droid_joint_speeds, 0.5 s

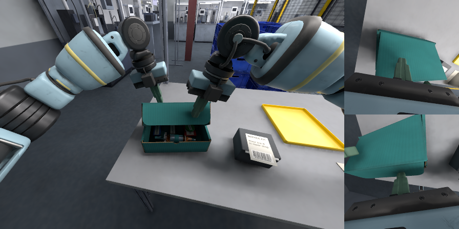R joints 131 31 -78 98 -74 91 -111, 502 -74 195, -1 26 -97, 2 -97 -26, 0. L joints 123 17 -66 75 91 -101 60, 585 46 191, 1 -26 -97, 1 -97 26, 0. Torso joints 325. Base. Head 0 41. Camera 224 0 433, 75 0 -66, 0 -100 0

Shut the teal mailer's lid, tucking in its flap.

[-0.10, 0.09, -0.10, 0.23, -0.11, -0.17, 0.09, 1.00, -0.08, 0.12, -0.05, 0.34, 0.02, 0.08, 0.20, 1.00, -0.001, 0.000, 0.000, 0.000, 0.00, 0.00]
